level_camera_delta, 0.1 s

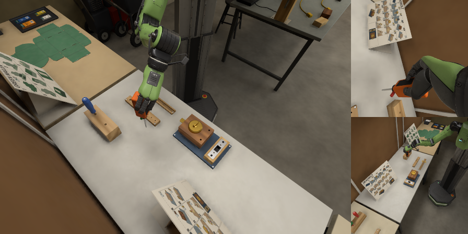R -101 511 387, -39 92 6, -12 1 -99, 26, tips 15 27 123, 22 60 124, 4 76 126, -12 74 121. Base. Camera 806, 0 84 54, 100 -1 0

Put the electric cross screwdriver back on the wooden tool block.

R472500507500513501486t497528489i499499500m501480493r501492498 B500500500
